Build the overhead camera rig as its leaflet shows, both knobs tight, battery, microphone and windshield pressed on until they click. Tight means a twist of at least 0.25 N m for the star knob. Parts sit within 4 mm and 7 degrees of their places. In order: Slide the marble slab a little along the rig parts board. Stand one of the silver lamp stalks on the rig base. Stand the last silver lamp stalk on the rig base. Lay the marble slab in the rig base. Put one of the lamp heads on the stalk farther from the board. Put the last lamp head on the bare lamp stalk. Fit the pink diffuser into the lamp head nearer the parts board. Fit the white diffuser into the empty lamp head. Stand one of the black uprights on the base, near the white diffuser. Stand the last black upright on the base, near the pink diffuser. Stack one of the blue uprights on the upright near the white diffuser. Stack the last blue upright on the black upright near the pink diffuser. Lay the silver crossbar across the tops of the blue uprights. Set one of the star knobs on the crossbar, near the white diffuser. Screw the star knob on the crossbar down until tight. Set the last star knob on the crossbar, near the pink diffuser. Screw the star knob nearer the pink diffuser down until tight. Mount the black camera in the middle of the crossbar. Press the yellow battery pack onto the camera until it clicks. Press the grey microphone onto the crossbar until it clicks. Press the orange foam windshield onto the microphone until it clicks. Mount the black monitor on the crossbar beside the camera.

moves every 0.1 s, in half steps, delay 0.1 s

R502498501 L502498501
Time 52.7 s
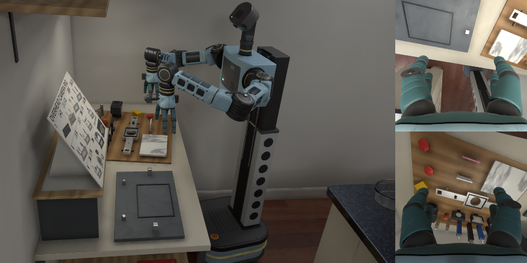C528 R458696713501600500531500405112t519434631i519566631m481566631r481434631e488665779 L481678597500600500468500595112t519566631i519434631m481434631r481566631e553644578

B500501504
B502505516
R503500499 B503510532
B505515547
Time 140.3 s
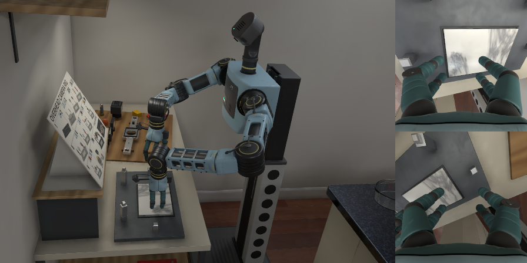C528 R473711590499600500541501591059t519462631i519538631m481538631r481462631e492668661 L479725536497597525488475596060t519538631i519462631m481463631r481538631e553656503

R500480617501542498500e470468616 L505468503
R500482617502542497500 L508468503498500499500
R500484617502542497500e490476610 L508468503
R503484616502544497500 L508466503497500501500
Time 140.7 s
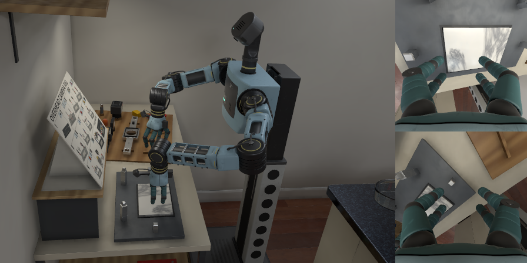C528 R472707609498600500562501579059t519462631i519538631m481538631r481462631e486665681 L480720536497597525488475596060t519538631i519462631m481463631r481538631e554654502

R503484616501544498500 L511464505496500499500
R503484616499544497500 L512460508496498499500
R502484618499542497500 L516458508494498498500
R502484618502542497500 L516456508494500498500
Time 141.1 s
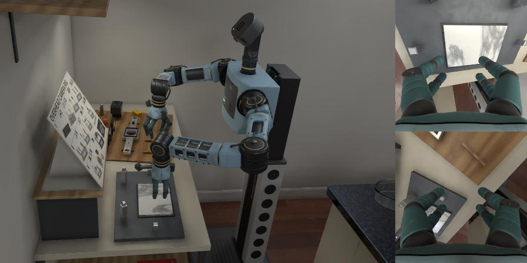C528 R472704628499600499580501560059t519462631i519538631m481538631r481462631e487663700 L481714536497597522487477597060t519538631i519462631m481463631r481538631e555652502

R502482618502542497500 L519456508494500498500
R502484618501542498500 L519456508494500498500
R503486616501542498500 L520454506493500500500
R503488616501544498500m500499500r500501500 L522454507493500500500
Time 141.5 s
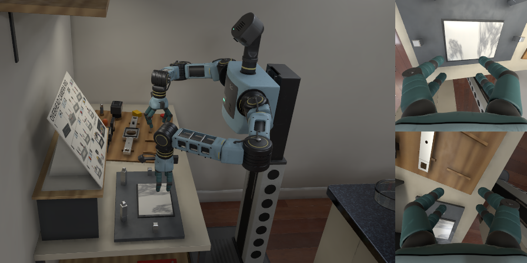C528 R471702645499600500591501542059t519462631i519538631m481538631r481462631e493661717 L483707537498598519487481597060t519538631i519462631m481463631r481538631e557650501

R504490610501544498500 L522454510493500500500
R505492606501544498500t500501500i500499500 L522454510492500497500
R504494596501544498500t500506499i500491499m500491499r500509499 L522456510492500497500
R504496589501544498500t500504500i500496500m500496500r500504500 L521454509492500497500
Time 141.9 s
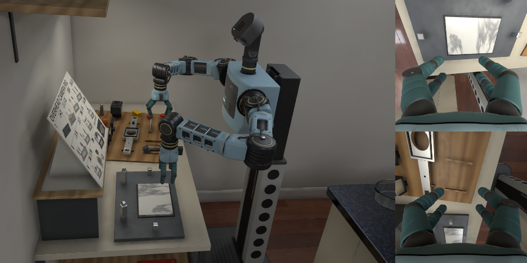C528 R471700665500600500599500514058t519463631i519537631m481537631r481463631e503658732 L487699539498599514487486598060t519538631i519462631m481463631r481538631e559648501

R505496584501544498500t500509499i500486498m500486498r500514498 L522454507493498500500
R505496580503544499500t500500501i500499500m500500501r500500501 L523454508494498498500
R507496581502544501500t500500501m500501500r500499500 L523456508494500498500
R507498581502544501500t500500501i500502501m500502501r500498501 L522456507492500497500
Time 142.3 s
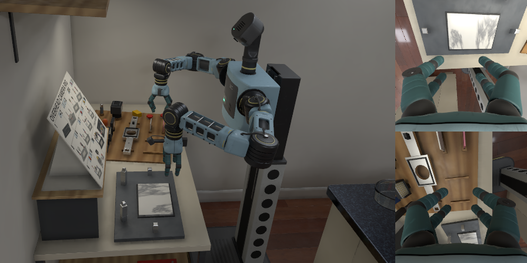C528 R472699678500600500600500492042t519470630i519528630m481528630r481472630e513655741 L490692540498599511486489598060t519538631i519462631m481463631r481538631e560647500

R506498583500544500500 L522458507491500499500
R506498583501544498500t500501499r500500501 L521458509
R507498581500544500500t500506499i500491499m500491499r500509499 L519460508494500498500
R507498581500544500500t500504500i500497500m500497500r500503500 L517464506494500498500
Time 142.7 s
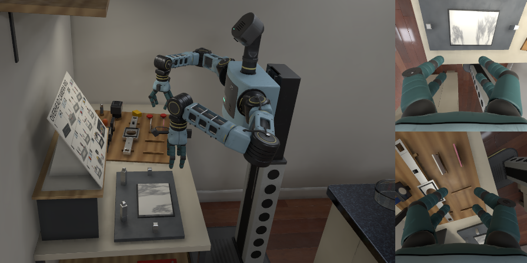C528 R472699691500600500594500466045t519469631i519530631m481530631r481469631e524650748 L494685541498600506486494599060t519538631i519462631m481463631r481538631e560645500

R505500580500544500500t500509499i500486497m500486497r500514497 L516466505494500498500e493488500
R505500580501544498500t500502500i500499500m500499500r500501500 L517470504494500498500
R505500577503542499500t500504499i500493499m500493499r500507499 L517472504
R507500574502540501500t500499501i500503501m500503501r500497501 L514476504496500499500
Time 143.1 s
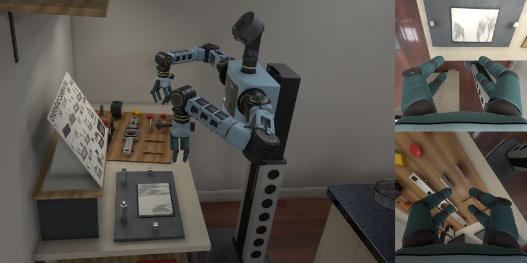C528 R472699707501600499580499441029t519476630i519522630m481522630r481478630e533644752 L497678542499600502486498599060t519538631i519462631m481463631r481538631e559644501

R505498565502536501500 L512480503
R504498555500532500500t500499501r500497501 L509482504
R504498541500524500500e518498502 L508486503498500499500
R503500528500516500500 L508488503
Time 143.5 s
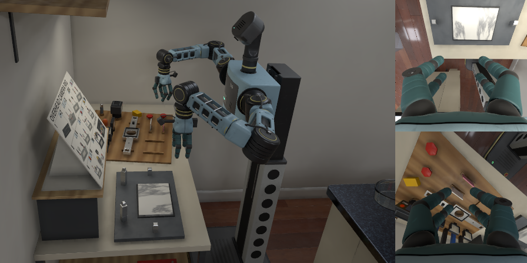C528 R473699718500600500566499425032t519476631i519523631m481523631r481476631e540640753 L498675543499600501486499599060t519538631i519462631m481463631r481538631e559643501

hold
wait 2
R503498499
hold
hold
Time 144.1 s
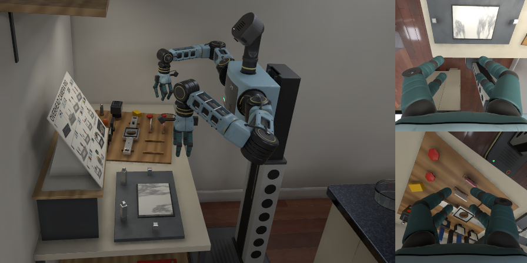C528 R473699720500600500562500422032t519476631i519524631m481524631r481476631e542640753 L499674543500600500486500599060t519538631i519462631m481463631r481538631e558644501

hold
hold
R501500498 L502500497
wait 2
R503500499
hold
